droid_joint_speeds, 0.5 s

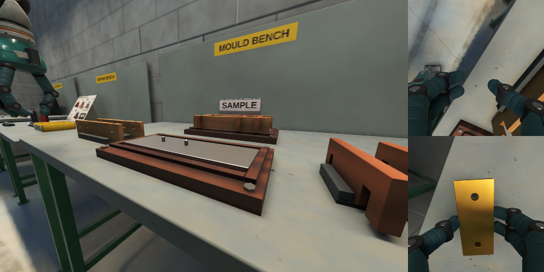R joints 99 95 -72 61 -78 92 79, 509 -602 69, 0 0 -100, -3 100 0, 40, tips 0 -28 145, 12 28 147, -12 28 147. L joints 117 95 -83 90 -75 92 22, 513 431 105, 0 0 -100, 100 0 0, 31, tips 0 25 146, 12 -24 146, -12 -24 146. Torso joints 382. Base. Camera 189 2 110, 98 3 -20, 3 -100 0

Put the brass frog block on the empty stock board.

[0.04, 0.09, 0.10, 0.61, 0.01, 0.02, 0.31, 0.81, 0.000, 0.000, 0.000, 0.000, 0.000, 0.000, 0.000, 0.000, 0.000, 0.00, 0.00, 0.00, 0.00, 0.00, 0.00, 0.00, 0.75, 0.000, 0.000, 0.000, 0.000, 0.000, 0.000, 0.000, 0.000, 0.000, 0.000, 0.000, 0.000, 0.000]
